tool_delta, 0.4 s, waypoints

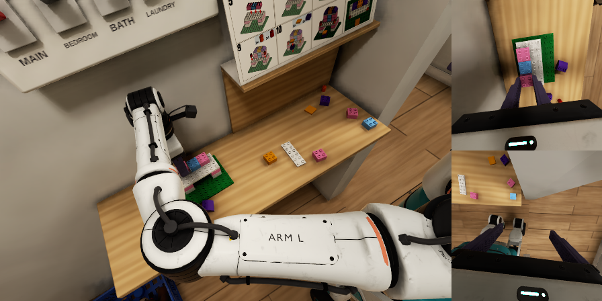R 520 370 463, 0 100 0, 92 0 39, 128. L -208 574 350, 0 100 0, 52 0 -85, 31. Base. Camera 652, -11 82 57, 99 13 0

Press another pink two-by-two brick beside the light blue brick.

R500500500501500500500 L502499504501501500490 B500500500
